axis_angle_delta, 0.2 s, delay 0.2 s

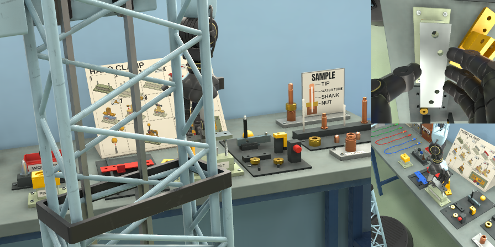R 262 -419 115, 5 -2 -100, 92 -39 5, 34, tips 0 -30 175, 30 28 178, 0 28 178, -30 28 178. Camera -952 478 585, 79 -55 -28, -59 -81 -7

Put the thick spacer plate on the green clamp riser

position: 0.0 0.0 -1.2; rotation: 0.16 0.12 0.98 0.5; gripper: 1.9; thumb: 0.0 2.0 -0.7; index: 0.0 -1.2 -0.3; middle: 0.0 -1.2 -0.3; ring: 0.0 -1.2 -0.3
